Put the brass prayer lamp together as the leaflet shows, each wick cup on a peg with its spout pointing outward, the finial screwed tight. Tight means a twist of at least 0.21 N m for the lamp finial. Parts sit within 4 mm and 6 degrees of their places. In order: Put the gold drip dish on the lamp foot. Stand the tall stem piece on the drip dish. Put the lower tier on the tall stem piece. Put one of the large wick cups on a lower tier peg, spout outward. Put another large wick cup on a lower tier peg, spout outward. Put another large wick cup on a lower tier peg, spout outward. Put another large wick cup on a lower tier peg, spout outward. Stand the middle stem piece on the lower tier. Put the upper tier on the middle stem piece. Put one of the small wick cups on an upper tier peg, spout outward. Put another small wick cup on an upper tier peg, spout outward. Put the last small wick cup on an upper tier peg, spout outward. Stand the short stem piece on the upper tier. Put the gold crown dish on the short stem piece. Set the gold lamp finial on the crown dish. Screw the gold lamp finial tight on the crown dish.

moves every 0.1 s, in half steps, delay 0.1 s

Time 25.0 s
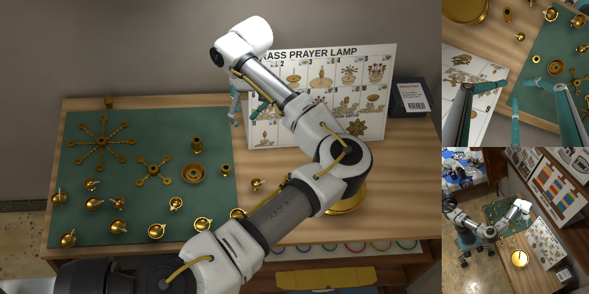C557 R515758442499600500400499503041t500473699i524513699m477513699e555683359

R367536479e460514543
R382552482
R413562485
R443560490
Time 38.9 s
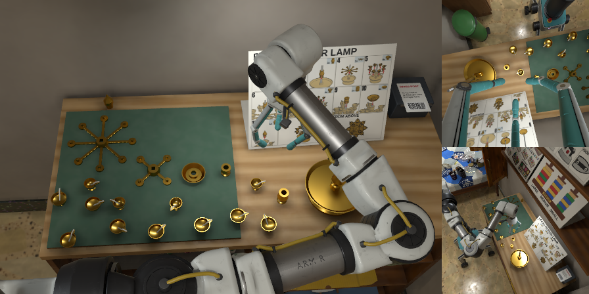C557 R534731406501600500420500560056t500466699i530517699m470517699e573681326

R360552537501510502500e463504587
R361552538501508502500e458508588
R361552538501510502500
R363554537501508502500
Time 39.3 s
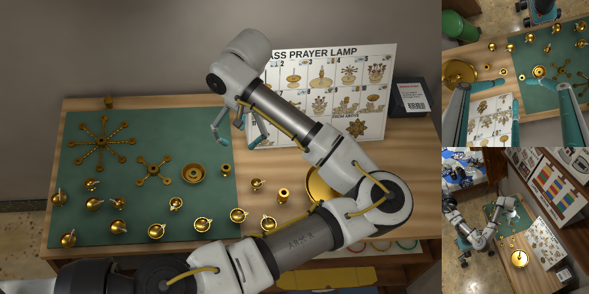C557 R512740412501600500423500563056t500466699i530517699m470517699e567681340

R363554537500510500500
R364554538500508500500e430522595
R362552540501510502500e425522592
R362552540501510502500e420520588
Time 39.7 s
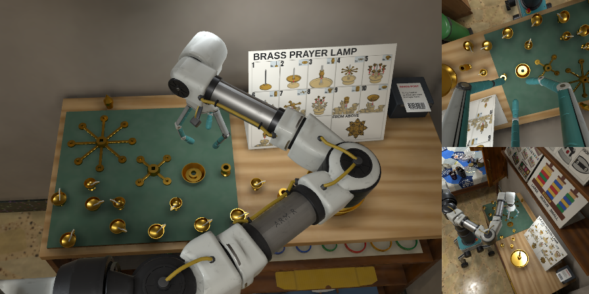C557 R490748418501600500426501567056t500466699i530517699m470517699e556684356

R361552538501510502500
R363554537501508502500
R361554538503508500500
R362552540503508500500
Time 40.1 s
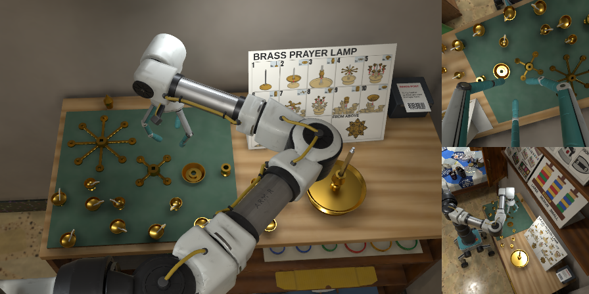C557 R469757424500600499430501571056t500466699i530517699m470517699e542688371

R362552540
R361552538501504502500
R363554537e381528553
R363554537
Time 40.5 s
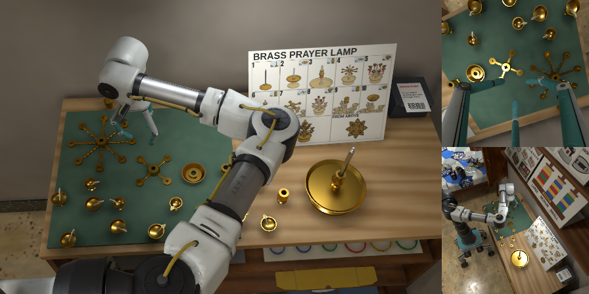C557 R447766431501600500432501574056t500466699i530517699m470517699e524693382

R368552538
R373552537
R393548530
R415544522
